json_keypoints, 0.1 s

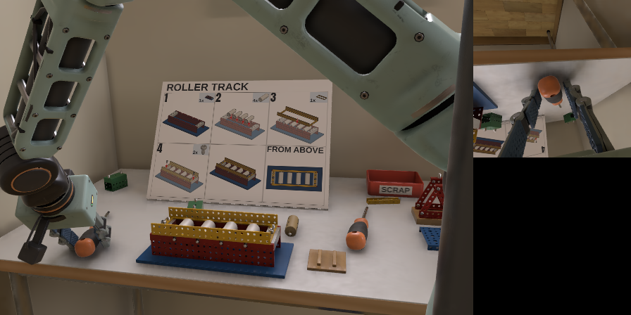R 513 402 25, 70 -9 -71, 12 99 -1, 45. Base. Camera -208 274 347, 95 -19 -26, -21 -98 -3
{"arm": {"points": [429.8, 413.0, 110.4, 509.3, 369.4, 25.3, 517.3, 434.0, 24.6]}, "base": [0.0, 0.0, 0.000]}

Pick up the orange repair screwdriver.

{"arm": {"points": [429.5, 412.9, 110.9, 509.2, 369.6, 25.8, 517.1, 434.2, 25.3]}, "base": [0.1, -0.1, 0.000]}
